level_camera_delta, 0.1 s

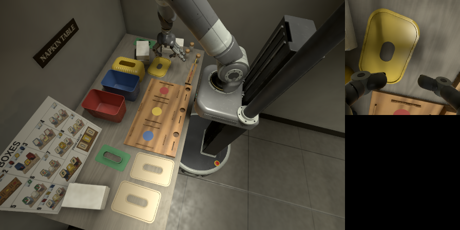R 1 729 848, 0 100 0, 100 0 -5, 48, tips 0 -36 158, 30 123 159, 0 34 160, -30 125 157. Base. Camera 836, 6 88 48, 100 -7 0

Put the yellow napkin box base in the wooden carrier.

R499512500500517500501t500500500i500502498m500500500r500500500 B500500500
